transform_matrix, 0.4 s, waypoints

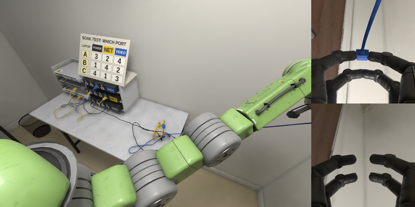R 510 -414 1201, 50 -35 -79, 57 82 0, 20, tips 18 -18 131, 18 18 130, -18 18 131, -18 -18 131. L 626 -379 1267, 27 -74 -61, 94 34 0, 14, tips 18 13 130, 18 -17 130, -18 -5 131, -18 5 131. Base. Head 25 41. Camera 111 30 1600, 68 32 -66, 42 -91 0
right matrix: -0.647 0.573 0.503 0.510 0.452 0.820 -0.353 -0.414 -0.614 -0.001 -0.789 1.201; gripper: 0.020; thumb: 0.018 -0.018 0.131; index: 0.018 0.018 0.130; middle: -0.018 0.018 0.131; ring: -0.018 -0.018 0.131
left matrix: -0.213 0.939 0.271 0.626 0.576 0.345 -0.741 -0.379 -0.789 -0.002 -0.614 1.267; gripper: 0.014; thumb: 0.018 0.013 0.130; index: 0.018 -0.017 0.130; middle: -0.018 -0.005 0.131; ring: -0.018 0.005 0.131
base: 0.000 0.000 0.000
head: 0.434 0.721

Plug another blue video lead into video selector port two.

right matrix: -0.647 0.573 0.503 0.510 0.450 0.820 -0.355 -0.412 -0.615 -0.003 -0.788 1.201; gripper: 0.021; index: 0.018 0.019 0.130; ring: -0.018 -0.019 0.130
left matrix: -0.214 0.939 0.271 0.626 0.574 0.345 -0.742 -0.376 -0.790 -0.003 -0.613 1.267; gripper: 0.000; thumb: 0.018 0.001 0.122; index: 0.022 0.002 0.119; middle: -0.018 0.017 0.115; ring: -0.018 -0.016 0.115
head: 0.433 0.722
